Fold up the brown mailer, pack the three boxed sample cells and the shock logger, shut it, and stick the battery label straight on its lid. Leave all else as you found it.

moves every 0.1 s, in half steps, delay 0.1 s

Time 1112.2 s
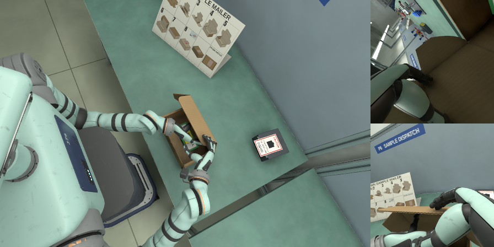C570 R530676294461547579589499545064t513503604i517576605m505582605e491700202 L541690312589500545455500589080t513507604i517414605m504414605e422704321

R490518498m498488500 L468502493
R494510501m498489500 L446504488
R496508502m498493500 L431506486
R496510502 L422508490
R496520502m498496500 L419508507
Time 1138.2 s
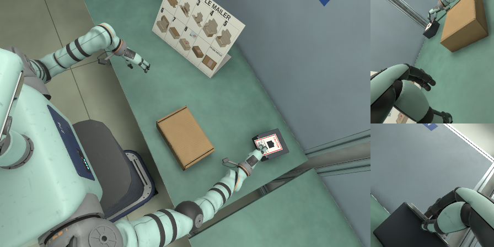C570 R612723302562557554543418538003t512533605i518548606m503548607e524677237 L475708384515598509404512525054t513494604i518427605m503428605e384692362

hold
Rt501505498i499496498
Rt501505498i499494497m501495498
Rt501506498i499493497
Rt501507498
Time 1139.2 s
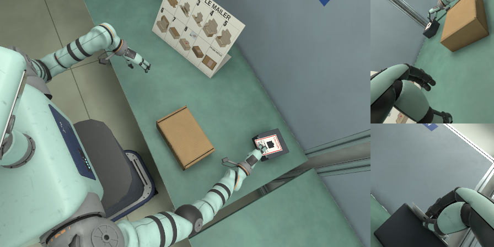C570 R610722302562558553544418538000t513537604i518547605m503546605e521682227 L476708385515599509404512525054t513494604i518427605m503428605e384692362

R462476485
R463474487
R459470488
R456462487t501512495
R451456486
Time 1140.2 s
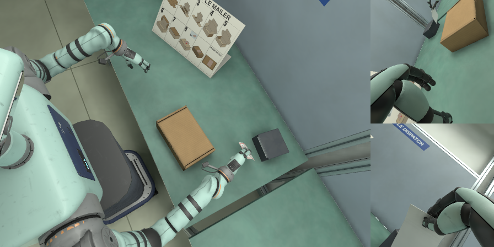C570 R584705294564554554541416535000t513537603i517546605m503545604e492700214 L475708384515598509404512525054t513494604i518427605m503428605e384692362

R405472501512502483500
R403472501514502482500
R404472499515500484500e438502472
R404472499515500484500e443498469
R425478500512500488500e458498478
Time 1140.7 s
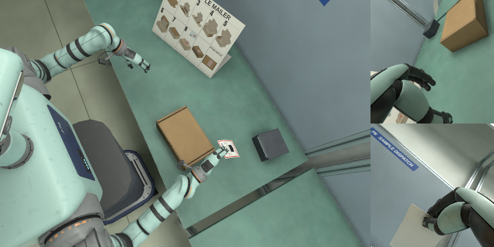C570 R556696293573537558528407523000t513537603i517546605m503545604e466704208 L475708384515598509404512525054t513494604i518427605m503428605e384692362

R465488501t500511495i500491496e485498487
hold
R501500502502500499500
hold
hold
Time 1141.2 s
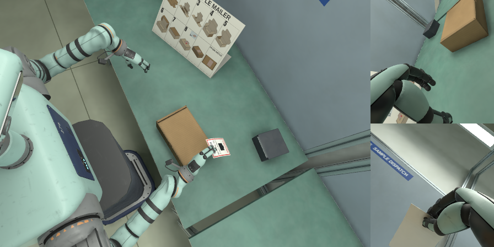C570 R549695294574531559524405519000t513537603i517545604m503545604e464703207 L475708384515598509404512525054t513494604i518427605m503428605e384692362

B497503501
B489513503
B479524505
B472533506
B469536507
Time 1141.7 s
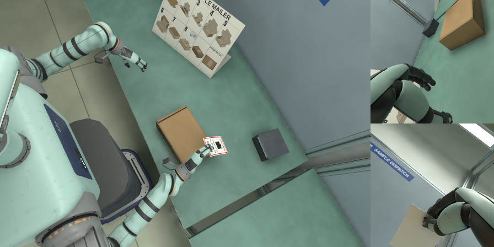C570 R542695297573531560525405519000t513537603i517545604m503545604e453703211 L467708387514599509404511524054t513494604i518427605m503428605e371692365

B471534507
R504498498 B478526506
B489513503
hold
Rt499511495
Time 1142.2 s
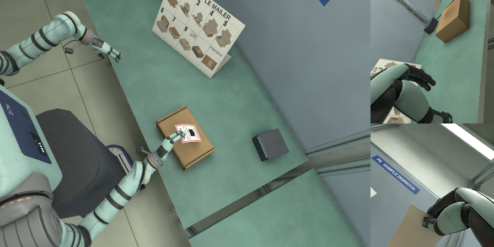C570 R521693306573530562523405520000t513537603i517545604m503545604e441703216 L444708395516598509403513522054t513494604i518427605m503428605e357692370

hold
hold
hold
hold
hold
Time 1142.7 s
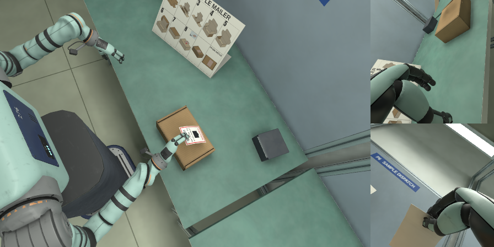C570 R523694305572531562524405520000t513537603i517545604m503545604e441703216 L446708394515598509403512522054t513494604i518427605m503428605e356692369

hold
hold
R506510499505488502500 L537496471504508500500t500498500i500501500m500501500
R505518502510478502500 L567494444508516498500t500494500i500507500m500505500
R511522499512476501500 L579490434508520498500i500505500e572514502
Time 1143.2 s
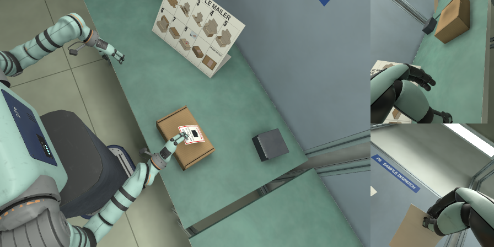C570 R523695306570530565524405519000t513537603i517545604m503545604e444703214 L450708392515598510404512525053t513494604i518428605m503428605e359692370

R513520498512476501500 L582490435509520500500t500495500i500505500m500505500e579514498
R508512498507484501500 L582492435509520500500t500496500i500505500m500505500e579510498
L579492434508520498500t500496500m500505500e577506495
R497496499 L577490435507520497500i500502500m500501500e578502492
L576490435509520496500t501486498i500509499m500505499e579498489
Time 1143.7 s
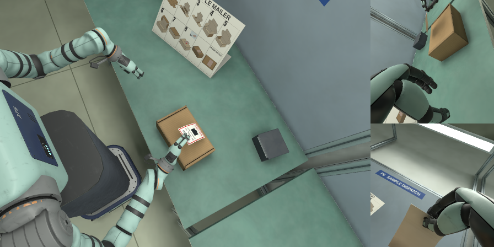C570 R525700306558525577522404515000t513537603i517545604m503545604e460698206 L473706375517597516410509543038t513486604i518436605m503436605e380695370

L577490437510518498500t500499500i500502500m500501500e579494485
L578492436508518498500i500499500e582490481
Rt499511496i500491496 L579492434508520498500e581486479
L579492434508520498500e578482478
L577490435508520498500e578470492
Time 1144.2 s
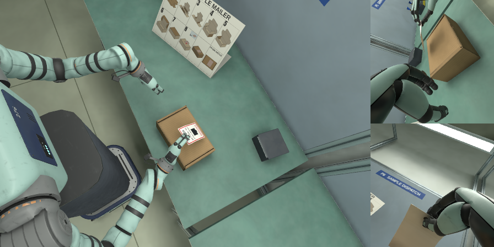C570 R525700306558526577522404515000t513537603i517545604m503545604e460698206 L495705358521596520420505560033t513483604i518438605m503438605e402693366

L576490435507520497500e575458504
L577492437507520497500e577446512
L570492442507518497500e575438513
L542494467505510497500e545458507
L513494490
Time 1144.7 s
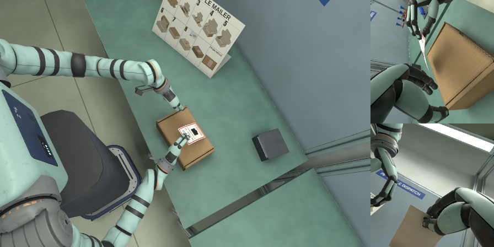C570 R525700306558526577522404515000t513537604i518545604m503545605e460698206 L517704340526594524432500574034t513484604i518438605m503438605e424680367

hold
hold
hold
hold
hold
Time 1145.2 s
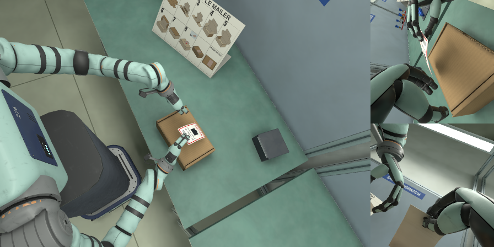C570 R525700306558526577522404515000t513537604i518545604m503545605e460698206 L519703339527593525433500574034t513484604i518438605m503438605e426678367

R498498501 L497496504
hold
hold
hold
R496518502503502501500 L515500484e519486498
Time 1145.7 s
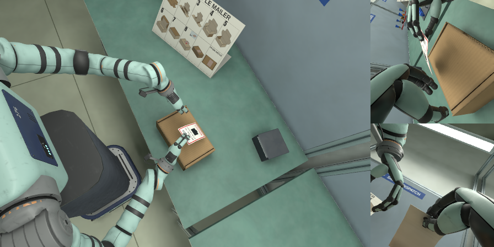C570 R525700306558526577522404515000t513537604i518545604m503545605e460698206 L519703340527593524433500574034t513484604i518438605m503438605e426678368

R495538503504504505500 L534502469e537470494
R494538501504502503500 L539502466e541464489
R492532497 L539502466e541464483
R488528494 L539506461e539472470
R486524493 L538510458
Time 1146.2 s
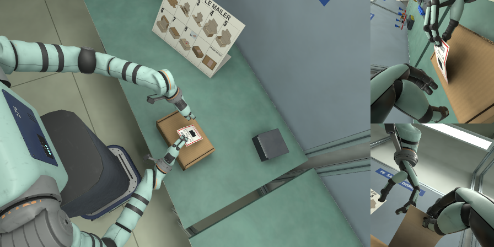C570 R524709306559525577524404513000t512537604i518545604m503545605e459699208 L529705332526593525433499574034t513484604i518438605m503438605e436670363

R486522493 L536518450
R488520494 L533526443
R493510499 L525532446e529480449
L518532458e525474464
L509528478e517478481
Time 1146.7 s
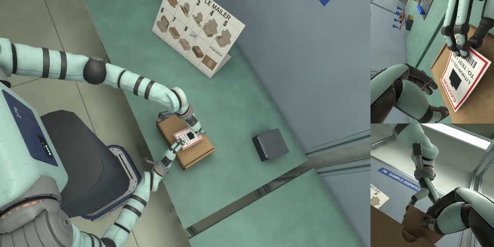C570 R522714305559525577524404513000t512537604i518545604m503545605e459699209 L539712318526593525433499574034t513484604i518438605m503438605e445664350

L501524493e509488491
L496518500e505494496
L496512500e503496496
L496506500
hold
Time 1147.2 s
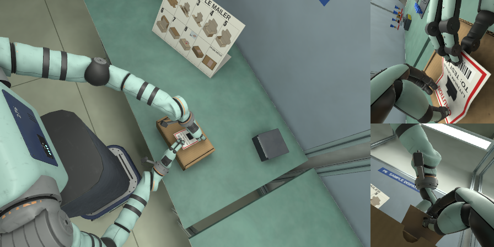C570 R522714305559525577524404513000t512536604i518545604m503545605e459699209 L540718316527593524433500574034t513484604i517438605m503438605e447662349

R497496499
hold
Rt500508497i499493497m500497499 Li501498501
Rt500503499i500498499m500499500
Rt500499500i500501500m500501500
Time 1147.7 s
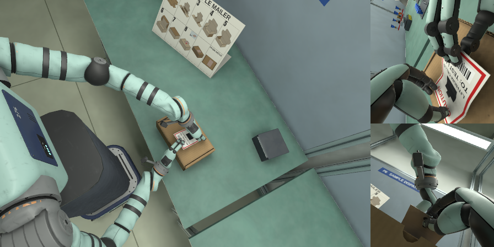C570 R522714305559525577524404513000t512536604i517545604m503545605e459699208 L540718316527593524433501574034t513484604i517438605m503438605e447663349

Rt500499500i500501500m500501500 Li502498501
Rt500498500i500502500m500502500
Rt500498500i500503500m500503500 Li502497500
Rt500492500i500506500m500506500
Rt500490500i500506501m500506500
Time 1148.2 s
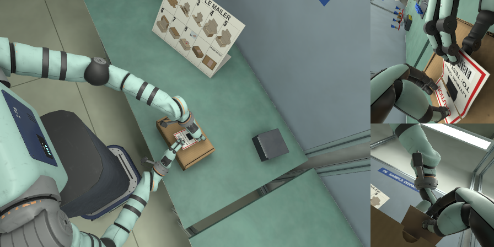C570 R521714305559525577524404513001t512534604i517547604m503547605e459699208 L539718316527593524433501574034t513484604i517438605m503438605e447663349

Rt501490500i500504501
Rt501492500
Li502497501
hold
Ri500501500
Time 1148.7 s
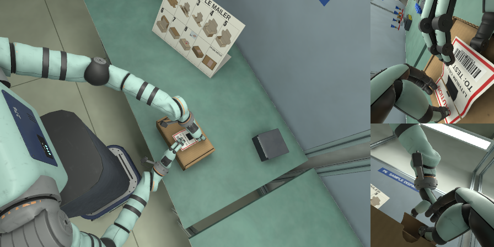C570 R521714305559525577524404513019t513521604i517553605m503553605e459699208 L540718316527593524433501574034t513484604i518438605m503438605e447663349

Rt501500500
Rt501501500
Rt501502501
Rt501503501
R492498497
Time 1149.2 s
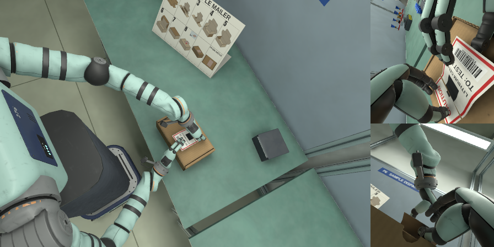C570 R521714305559525577524404513019t513522604i517554605m503553605e459699208 L540718316527593524433501574034t513484604i518438605m503438605e447663349

R488498494t501503500
R485498492
R480498490 Li501496501
R479498488t500501500
R480498490
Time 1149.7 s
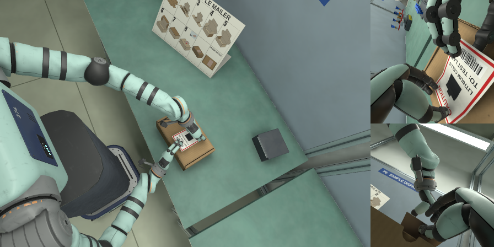C570 R519714303559525577524404513016t513525605i517554605m503553605e456699206 L539718316527593524433501574034t513484604i518438605m503438605e447663349

R473494484
R465488477 L496504500e502496504
R465482468 L487504495e499496512
R474476459 L479504488i501496501e494502516
R504470447 L473504484501500502500e492508515
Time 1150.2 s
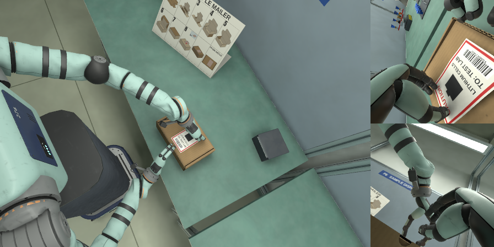C570 R511713297559525577524404513016t513525605i517554605m503553605e450698200 L539718315527593524433501574035t513484604i517437606m503438605e447662351

R534464437 L471506485e489512514
R553460430 L471506485i502500500
R559460428 L471506485i502501500
R559458428 L471504485i502502500
R555460434 L469506486i502503500
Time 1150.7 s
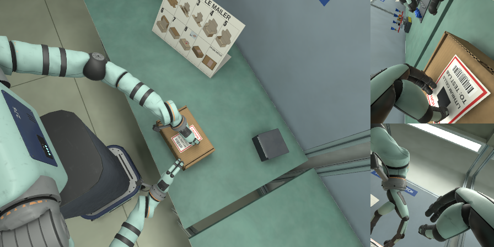C570 R521703279559525577524404513016t513525605i517554605m503553605e454688185 L532718311528593524433501574036t513484604i517434606m503438605e444665355

R532472460 L469506486
R510488489 L469504486i502503500
L469504486i502503500
L472506487i502503500
R496498502 L472506487
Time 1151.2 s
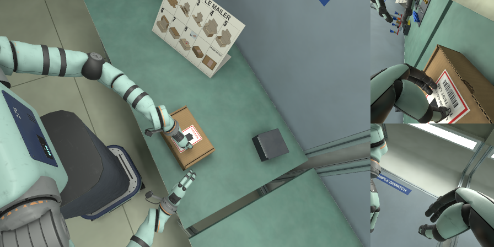C570 R529698270559525577524404513016t513525605i517554605m503553605e458682180 L524718306528593524433501574035t513484604i518437606m503438605e440669358

L472506487
L481504493i502501500
L492504497
L496504500
Li502500500
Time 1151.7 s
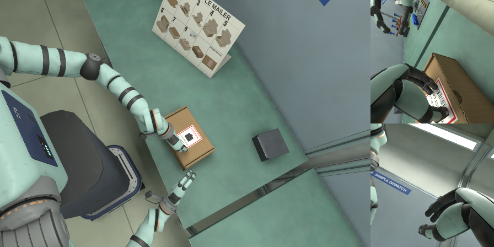C570 R529698270559525577524404513016t513525605i517554605m503553605e458682180 L521718304527593524433501574034t513484604i518438605m503438605e439670358

Rt500498499i500502500m500503500 L495502503t500502500i502497500m500497500
Rt500492499i500508500m500509500 L491488509t500508500i502490500m500491500
Rt500487500i500513500m500513500 L484474518t500513500i502483500m500486500
Rt500483500i500516500m500516500 L472462540t500512500i499486500m500488500
Rt500483500i500516500m500516500 L457458564i498493500
